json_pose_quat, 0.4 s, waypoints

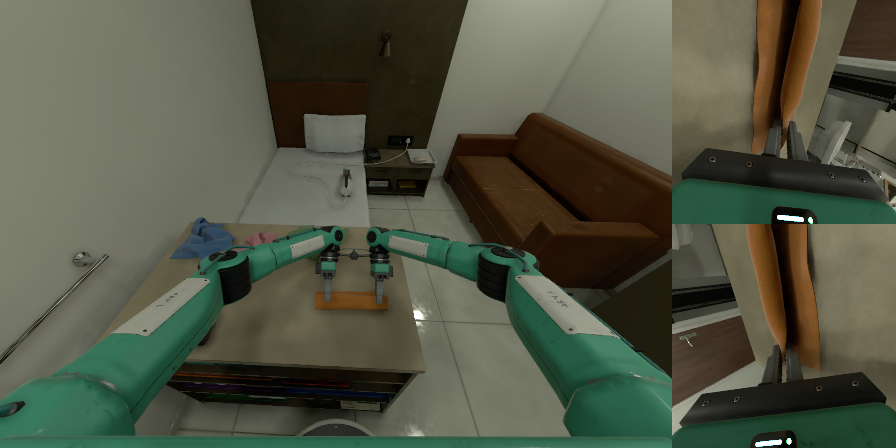R 527 -144 825, -76 3 -65, 65 -3 -76, 7. L 535 28 825, -76 4 -65, -65 3 76, 9. Base. Head 0 42. Camera 141 -1 1520, 74 0 -67, 0 -100 0
{"right": {"position": [0.527, -0.144, 0.825], "rotation": [0.301, -0.656, -0.630, 0.287], "gripper": 0.007}, "left": {"position": [0.535, 0.028, 0.825], "rotation": [0.287, 0.628, -0.656, -0.303], "gripper": 0.009}, "base": [0.000, 0.000, 0.000], "head": [0.001, 0.734]}

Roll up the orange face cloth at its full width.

{"right": {"position": [0.529, -0.144, 0.826], "rotation": [0.262, -0.672, -0.646, 0.249], "gripper": 0.038}, "left": {"position": [0.536, 0.028, 0.826], "rotation": [0.250, 0.644, -0.674, -0.262], "gripper": 0.024}, "head": [0.003, 0.734]}
